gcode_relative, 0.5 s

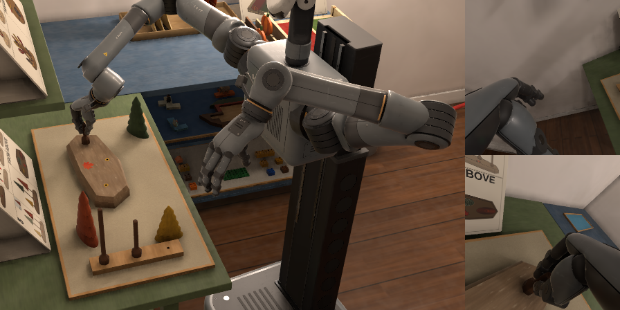R 525 -405 102, 1 0 -100, 44 -90 0, 2, tips 16 35 122, 24 53 125, 6 53 123, -13 40 62. L 416 314 417, 0 0 -100, -96 -27 0, 96, tips 17 13 122, 29 -106 123, 6 -107 125, -18 -107 121. Camera 964 1304 1297, -40 -70 -59, -89 46 5

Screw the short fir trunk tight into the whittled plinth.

T1 G91 G1 X1.7 Y-3.4 Z-1.0 A0.0 B0.2 C-59.6 S0.4
T1 M100 (index) -0.1 1.0 0.5
T1 M100 (ring) -0.1 0.5 -3.1
T2 G91 G1 X-0.1 Y0.2 Z0.0
